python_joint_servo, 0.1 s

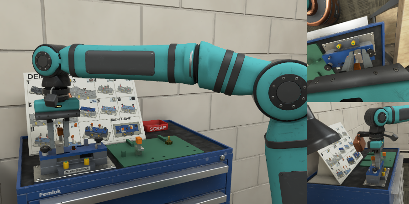R joints -38 5 85 0 90 49, 573 396 83, 0 0 -100, 19 98 0, 25. Camera -133 594 323, 79 -58 -18, -59 -81 1
arm.servo_j([-0.657, 0.087, 1.476, 0.002, 1.578, 0.847])
arm.gripper.move(0.025)

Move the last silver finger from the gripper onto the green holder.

arm.servo_j([-0.657, 0.088, 1.473, 0.002, 1.581, 0.847])
arm.gripper.move(0.000)
